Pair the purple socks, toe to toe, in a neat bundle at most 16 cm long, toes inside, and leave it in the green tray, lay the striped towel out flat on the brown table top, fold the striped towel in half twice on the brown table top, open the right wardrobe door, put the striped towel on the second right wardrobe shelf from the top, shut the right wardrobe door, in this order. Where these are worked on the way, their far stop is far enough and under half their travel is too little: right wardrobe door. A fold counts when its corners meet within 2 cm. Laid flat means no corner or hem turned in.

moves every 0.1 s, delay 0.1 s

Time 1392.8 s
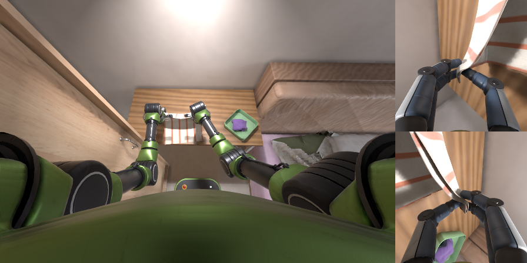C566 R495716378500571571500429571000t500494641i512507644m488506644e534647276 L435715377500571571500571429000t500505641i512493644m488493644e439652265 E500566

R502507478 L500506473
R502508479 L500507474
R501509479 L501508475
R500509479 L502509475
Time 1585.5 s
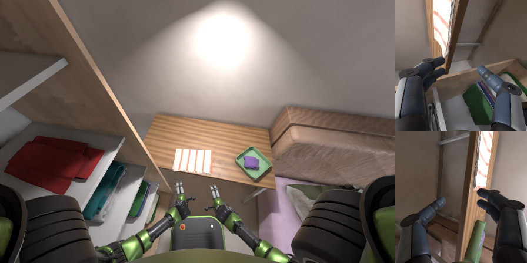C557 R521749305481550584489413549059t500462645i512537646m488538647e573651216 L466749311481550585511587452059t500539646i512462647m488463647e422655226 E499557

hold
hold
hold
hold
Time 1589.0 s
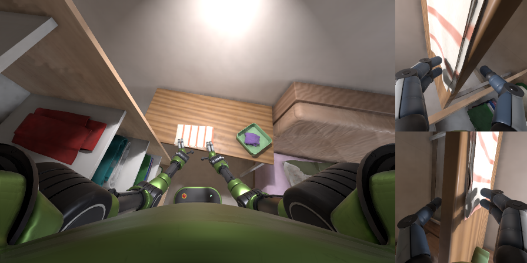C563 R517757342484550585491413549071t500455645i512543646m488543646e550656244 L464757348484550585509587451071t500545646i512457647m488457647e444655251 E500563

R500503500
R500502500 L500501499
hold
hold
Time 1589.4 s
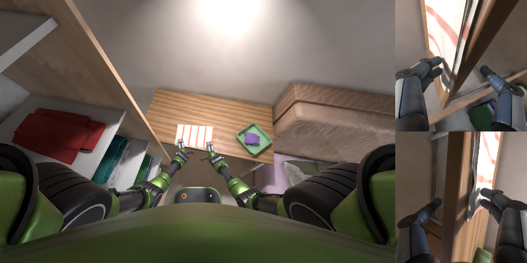C563 R517758342484550585491413549071t500455645i512543646m488543646e549656246 L464758348484550585509587451071t500545646i512457647m488457647e444655252 E500563

hold
hold
hold
hold
R500499499
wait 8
R500500499 L500500499
R500501499 L500501499
R499501499 L500502500
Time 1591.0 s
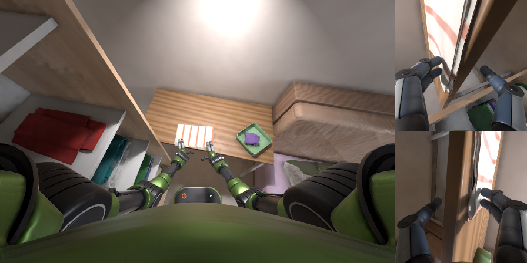C563 R517759342484550585491413549071t500455645i512543646m488543646e549656246 L464758348484550585509587451071t500545646i512457647m488457647e444655252 E500563

R499501499 L500502500
R499501499 L500502500
R500502499 L501501501
hold
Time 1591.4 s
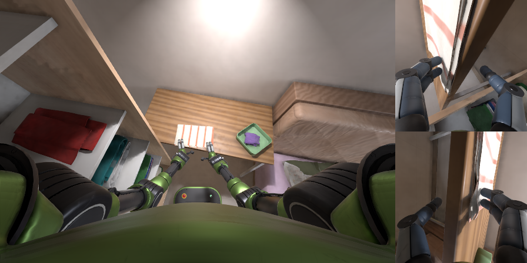C563 R517759342484550585491413549071t500455645i512543646m488544646e549656246 L464759348484550585509587451071t500545646i512457647m488457647e444655253 E500563

R500501498 L501500500
hold
hold
R500500499
hold
Ri500500501
Rm500498500
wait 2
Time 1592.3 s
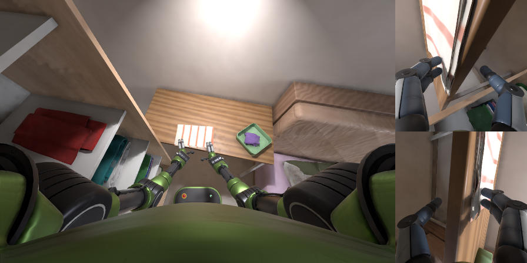C563 R517760342484550585491413549072t500455645i512545647m488545646e549656246 L464759348484550585509587451071t500545646i512457647m488456647e445655254 E500563

Rm500497500 L500500499
R500500500 L500501499
Ri500499500 L500502499
R500501500 L500503499
Rm500496501
hold
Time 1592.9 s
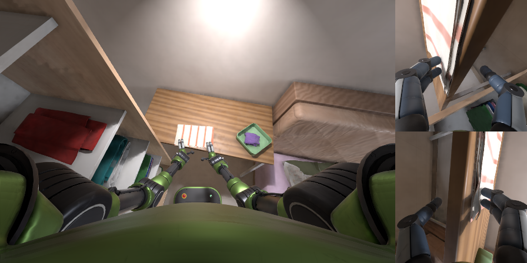C563 R517760342484550585491413549072t500455645i512544647m488545646e549656247 L464760348484549585509587451072t500545646i512455647m488455647e445655255 E500563

R500500500
Lm500502500
Ri500498500
Rm500495500 Lm500503500
Li500503500
Ri500498499
Lm500504500
hold
Ri500499500 Li500503499
Rm500495499 Lm500504500
R500501499 Li500503500
R500501497 L499501497m500505500
R499501494 L499500496i500504500
R499501491m500495500 L498500494
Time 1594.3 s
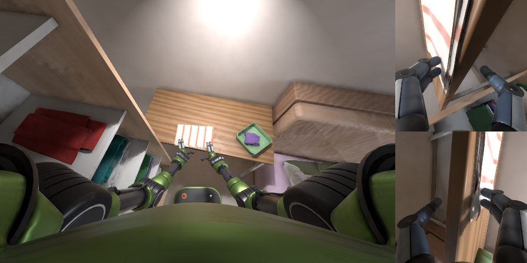C563 R517760342484550585491413549071t500455645i512544646m488544646e549656247 L464760348484549586509587452072t500545646i512455646m488455646e445655255 E500563

R498501490 L498500493
R498501489 L498500493m500505500
R498501489 L498501493i500504500
R498500490m500494500 L498501493m500505500
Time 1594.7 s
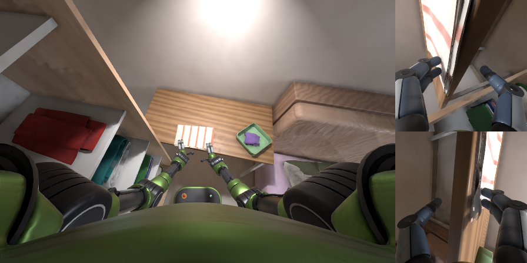C563 R516760340484550585491413549072t500455645i512544646m488545646e549656245 L464760347484549586509587451072t500545646i512456646m488455647e444655253 E500563

R499500490i500498501 L498501493
R498500491 L498501493
R498500491m500493501 L498501493
R498500491 L498501492i500504501
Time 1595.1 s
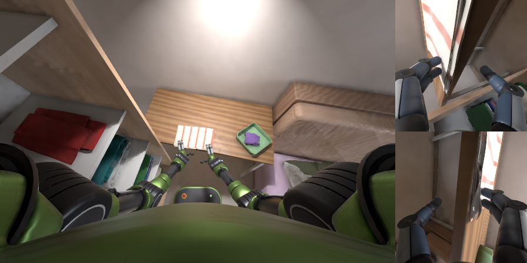C563 R516760337484550585491413549072t500455645i512545647m488545646e550656243 L463760345484549586509587451072t500545646i512456646m488456647e444655252 E500563

R498499491 L498501493
R499500491i500497500m500493500 L498501493m500506500
R499500491 L499501493i500504500
R500501491i500498499 L499501493
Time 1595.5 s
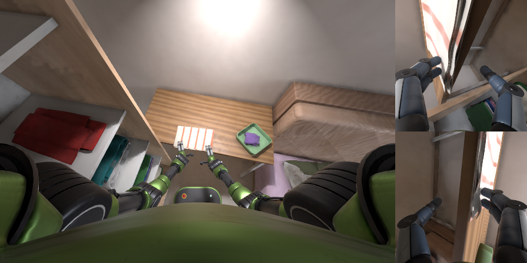C563 R515759335484550585491413549071t500455645i512544647m488544647e551656242 L463760344484549586509587452072t500545646i512456647m488456647e443655250 E500563

R500501492 L499501493
R500501492 L498501493
R499501492m500493499 L498501493
R499501492 L498501493
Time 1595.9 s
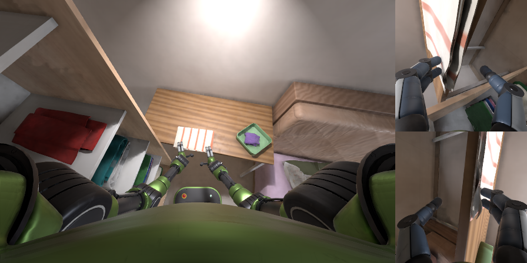C563 R515760333484550585491413549071t500455645i512544646m488544647e552656240 L463760343484549586509587452072t500545646i512456647m488456647e443656249 E500563

R498501492 L499501493
L499501494
hold
R500501497
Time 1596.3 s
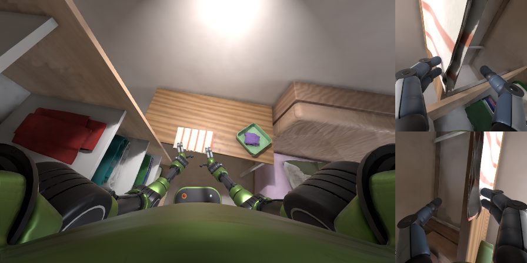C563 R515760331484550585491413549071t500455645i512544646m488544647e553656239 L463760341484549586509587452072t500545646i512456647m488456647e442656248 E500563

hold
Li500504499
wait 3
R500501497 L499501497
R499501495 L498501495m500506500
R499501493 L498501494
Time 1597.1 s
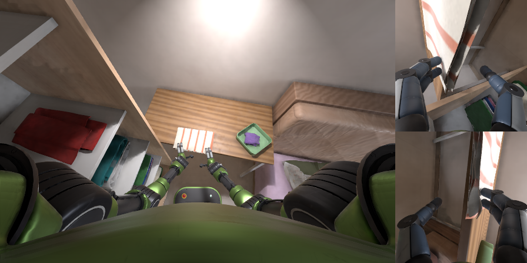C563 R515760331484550585491413549071t500455645i512544646m488544646e553656239 L463760341484549586509587452071t500545646i512456646m488456647e442656247 E500563

R499500492t500501500i500499500m500496500 L497500493i500503500m500503500
R499497494t500505500i500496500 L497497494t500496500i500504501m500504500
R499494497499500499500t500504500m500499500 L498494496499500500500t500497500
R498490499t500504500i500495500 L499491499t500495500i500505500m500505500
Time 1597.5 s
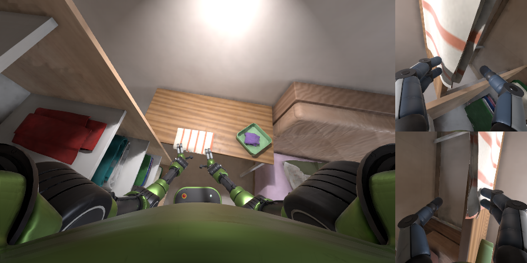C563 R514759329484550585491413549069t500458645i512543646m488544646e554656238 L462759339484550585509587451069t500543646i512457647m488457647e441656246 E500563

R499488500i500498500m500498500 L499490500t500495500i500505500m500505500
R499489500500501500500t500507500i500496500m500494500 L498490501500500501500t500495500i500505500m500505500
R499491500t500505500i500495500m500493500 L498491501t500495500i500505500m500505500
R499492501502500501500t500505500m500488500 L499492502501500501500t500495500i500505500m500505500
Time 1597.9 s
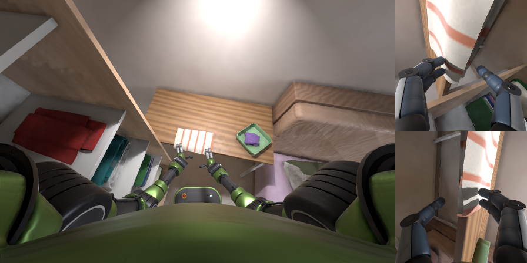C563 R514756329484551585490414550060t500463645i512539646m488541647e555655236 L461756339484550585509587451058t500538646i512463647m488463647e440656243 E500563

R499493501t500505500i500492500m500488500 L499493502t500495500i500505500m500509500
R499493500i500495500m500490500 L499494502502500500500t500495500i500505500m500505500
R498493500502500500500t500508500i500492500m500495500 L499494501502500500500t500495500i500509500m500508500
R498494499t500504500i500495500m500495500 L498494501502500500500t500495500i500505500
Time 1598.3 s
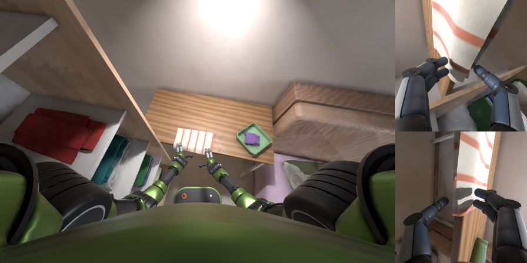C563 R514754329484549586491413548045t500468645i512532647m488529647e556655234 L461754340484549586508587452046t500532646i512468647m488470647e439656242 E500563

R498494500502500500500t500504500i500492500m500495500 L498494501502500500500t500495500i500505500m500505500
R498495500502500500500t500504500i500495500m500495500 L498494501502500500500t500495500i500505500m500505500
R499495501t500508500i500492500m500495500 L498495502502500501500t500495500i500505500m500505500
R499495501502500501500t500504500i500495500m500495500 L498495502502500501500t500495500i500505500m500505500
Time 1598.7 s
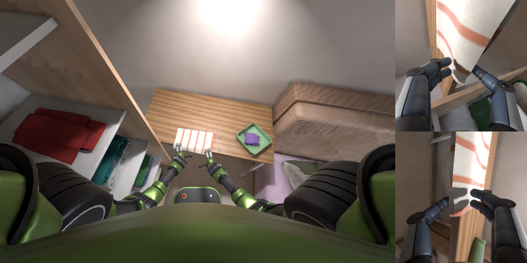C563 R513752330484548586491412547033t500474645i512525647m488524647e556655234 L461753341484547587508588453034t500527646i512475647m488476647e439656241 E500563

R500495502502500501500t500504500i500495500m500495500 L498496503502500501500t500495500i500505500m500505500
R499496502503500501500t500504500i500495500m500495500 L498496502503500500500t500495500i500505500m500505500
Ri500495500m500495500 L498496502t500494500i500505500m500505500
R498498501t500504500i500496500 Lt500497500i500502500m500501500
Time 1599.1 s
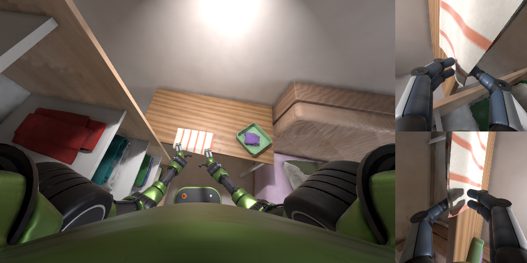C563 R513751330484546587492411545021t500480645i512519647m488518647e557655233 L460751342484545588507589455023t500521646i512481647m488481647e438656241 E500563

R499498500t500501500i500499500m500499500 L499497501t500495498i500504499m500504499
Rt500505499i500496499m500496499 Lt500491497i500508498m500508498
Rt500504500i500495500m500496500 Lt500487494i500511496m500511496
Ri500496500 Lt500489496
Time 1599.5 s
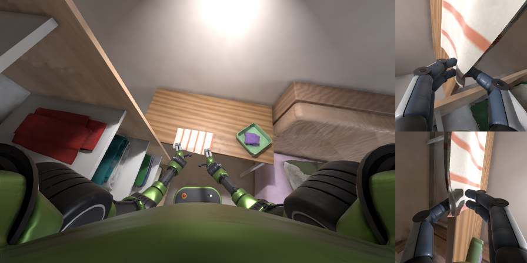C563 R513751331483545588492411544014t500483645i512515646m488515646e557655233 L460751342484545588508590456010t500514644i512486646m488487646e438656240 E500563

Rt500499500i500501500m500501500 Lt500492497i500507498m500507498
Rt500504499i500497499m500497499
Rt500502500i500499500m500499500
Rt500503499i500497499m500497499
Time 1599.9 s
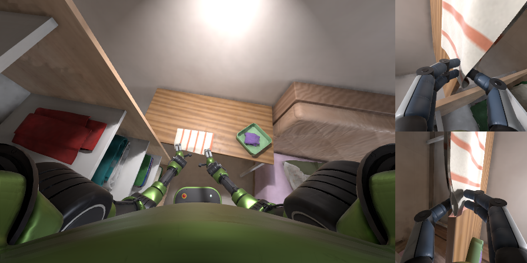C563 R513751331483545588492411544009t500486645i512512646m488512646e557655233 L460751342484545588508590456002t500510642i512490645m488491645e438656240 E500563

Rt500506497i500494498m500494498 Lt500493498m500505498
Rt500510496i500491497m500491497 Li500505498
Rt500509496 Li500506498
Lm500506498
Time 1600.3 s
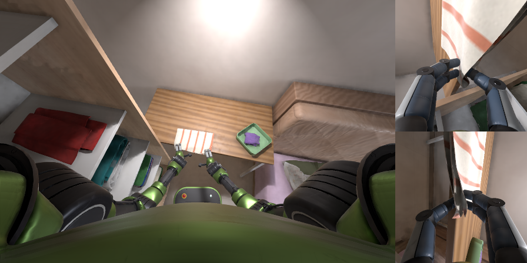C563 R512750331483545588492410544002t500490643i512509645m488509646e557655233 L460751342484545588508589456002t500509643i512490645m488491645e438656240 E500563

Rm500493497 Lt500493497
Rt500508497
hold
Rm500493497
hold
Rt500509496
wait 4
R499495500 L500495500
R499489499501500500500 L500490501501500500500
R498480498 L500482501
R499473497 L501475501502499501500
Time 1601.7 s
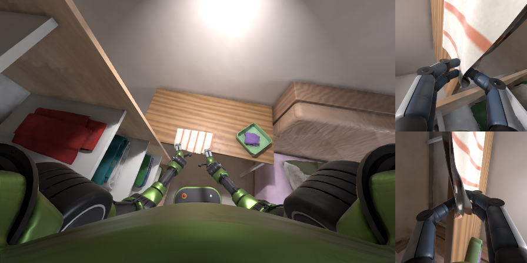C563 R512749331483544588492410544002t500490643i512509646m488509645e557655233 L460749342484544588508590456002t500509643i512490645m488491645e438656239 E500563

R499465496502500500500i500493497 L501467501
R500461496t500508497 L501463499503500501500
R500459497503500500500 L500460498
R501460498503500501500 L500459497503500501500
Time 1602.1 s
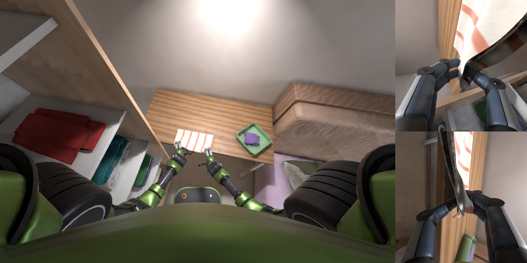C563 R512739330483543589492410542001t500490643i512509645m488509645e561654227 L460739342483543589507590458001t500509643i512490645m488491645e436655235 E500563

R501460499503500501500 L499459496504500501500
R500460499504500501500 L500460496
R499459500 L499460496504500501500t500493497
R499459499504500500500 L499460498504500500500
